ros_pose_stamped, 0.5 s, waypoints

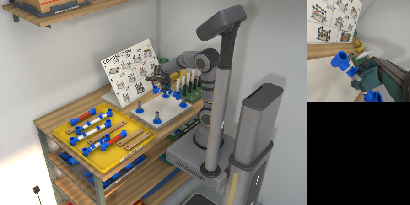R 424 -102 138, -1 -3 -100, 33 -94 2, 14, tips 13 27 104, 17 53 105, 4 53 105. Base. Camera -548 1044 1097, 56 -60 -57, -73 -68 0
pose: {position: {x: 0.4243, y: -0.1023, z: 0.1384}, orientation: {x: 0.986, y: 0.168, z: -0.007, w: 0.014}}
gripper: {position: 0.0140}
thumb: {thumb_x: 0.0131, thumb_y: 0.0266, thumb_z: 0.1044}
index: {index_x: 0.0174, index_y: 0.0533, index_z: 0.1050}
middle: {middle_x: 0.0038, middle_y: 0.0532, middle_z: 0.1055}
base: {forward: 0.0000, left: 0.0000, turn_left: 0.000}

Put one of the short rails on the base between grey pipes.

pose: {position: {x: 0.4442, y: -0.2080, z: 0.1184}, orientation: {x: 1.000, y: -0.001, z: -0.005, w: 0.020}}
gripper: {position: 0.0000}
thumb: {thumb_x: 0.0131, thumb_y: 0.0427, thumb_z: 0.0994}
index: {index_x: 0.0170, index_y: 0.0428, index_z: 0.1013}
middle: {middle_x: 0.0041, middle_y: 0.0466, middle_z: 0.1035}
base: {forward: 0.0000, left: 0.0001, turn_left: 0.000}
